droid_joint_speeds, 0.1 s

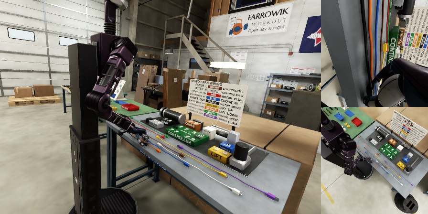R joints -38 14 -27 99 -76 -63 49, 178 -230 11, 5 -76 -65, 100 6 0, 13, tips 13 21 105, 12 57 105, 5 37 62, -8 34 56, -18 33 50. Torso joints 898. Base. Camera -332 -933 463, 64 73 -24, 77 -64 8

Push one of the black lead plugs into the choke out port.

[0.00, -0.01, -0.01, 0.01, -0.01, -0.01, -0.01, 0.92, 0.000, 0.000, 0.000, -0.001, -0.013, 0.001, 0.000, 0.000, 0.000, 0.000, 0.000, 0.000, 0.000, 0.000, 0.000, 0.000, 0.000, 0.000, 0.00]
